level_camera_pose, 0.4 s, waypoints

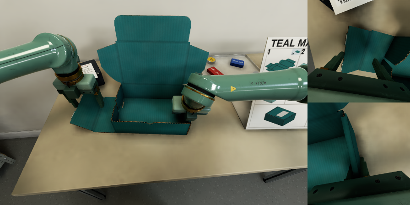R 115 438 311, 1 94 33, 100 0 -3, 9. L -237 397 327, 3 100 0, 100 -3 -3, 86. Base. Head 0 50. Camera 455, 0 77 64, 100 0 0
R529609328501594533600500497009 L441599332503600500600497497086 B500500500 E500500

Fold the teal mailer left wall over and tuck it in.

R529612328501594534600501497008 L445597332505600500600495497085
